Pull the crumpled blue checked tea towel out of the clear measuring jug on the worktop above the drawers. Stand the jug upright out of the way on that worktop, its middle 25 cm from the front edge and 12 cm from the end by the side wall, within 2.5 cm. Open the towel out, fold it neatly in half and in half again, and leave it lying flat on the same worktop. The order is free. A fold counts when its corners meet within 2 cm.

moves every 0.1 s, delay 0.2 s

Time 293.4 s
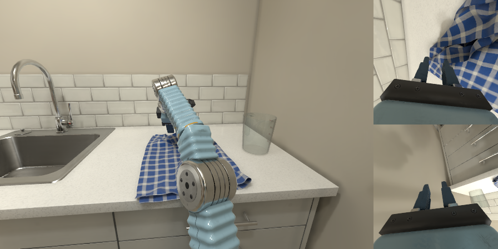C517 R578554266532576556413500550030e539541163 L478553416500576564516564425034e506551317

L481496506509467472500
L482496505509470473500
L482496505508472474500
L483495504508474476500
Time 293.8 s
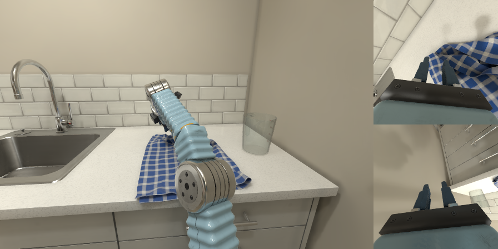C517 R578554266532576556413500550030e539541163 L471553420497570572571553453034e506550316

L485496503508476477500
L486496502507479479500e497498495
L487496501506482482500e496499497
L488496500505485485500
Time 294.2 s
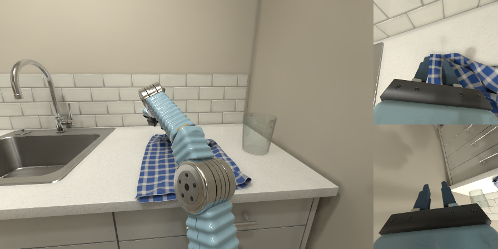C517 R578554266532576556414500550030e539541163 L465552422493563577595527487034e505550315

L492497500505488487500
L493497501504490489500
L494497500503492492500
L496498500502495495500
